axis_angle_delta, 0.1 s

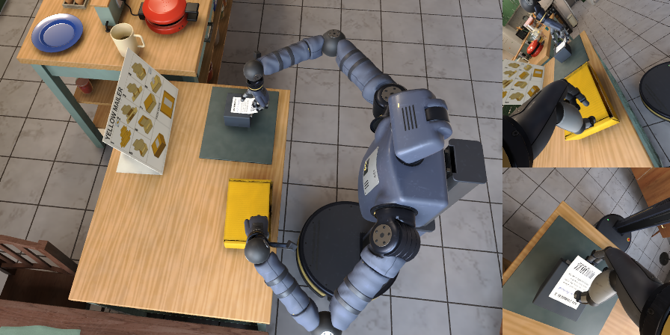R 550 -361 970, 54 0 -84, -84 0 -54, 55, tips 15 12 124, 23 81 125, 6 82 125, -10 41 66, -21 39 60. L 441 184 1000, 0 0 -100, -13 99 0, 13, tips 15 -27 125, 15 -66 125, 6 -43 75, -10 -40 66, -21 -39 59. Base. Camera 398 551 2304, 8 -42 -90, -99 -12 -3

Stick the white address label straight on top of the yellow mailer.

right position: -0.3 0.0 0.0; gripper: 4.3; thumb: 0.0 0.7 0.0; index: 0.0 -0.7 0.0; middle: 0.0 -0.7 0.0; little: 0.0 0.0 0.0
left position: 0.0 0.0 0.0; thumb: 0.0 0.0 0.0; index: 0.0 0.0 0.0; middle: 0.0 0.0 0.0; ring: 0.0 0.0 0.0; little: 0.0 0.0 0.0
base: 0.0 0.0 0.0
